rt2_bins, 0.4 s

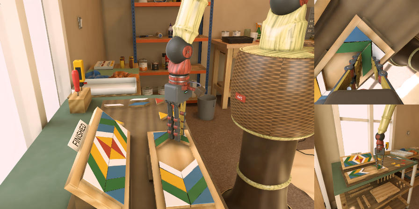R 534 107 60, 0 0 -100, -86 -51 0, 27. Base. Camera 837 759 445, -31 -88 -37, -94 34 -1

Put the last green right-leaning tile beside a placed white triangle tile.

0 129 126 127 128 128 128 218 128 128 128
